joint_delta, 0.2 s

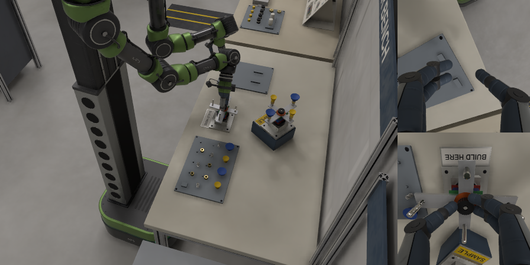R joints -57 28 56 -28 -114 -46, 388 172 116, 0 0 -100, -16 99 0, 19, tips 0 -18 145, 12 15 146, -12 21 147. L joints 46 -9 104 -40 -105 -81, 246 489 120, 0 0 -100, -89 46 0, 36, tips 0 27 145, 12 -26 147, -12 -26 146. Torso joints 841. Base. Camera 709 -1020 1374, -22 61 -76, 94 35 1

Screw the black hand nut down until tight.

R499498504493504485505t500497500i500503500m500503500 L500500500500500500499t500500500i500500500m500500500 B500500500
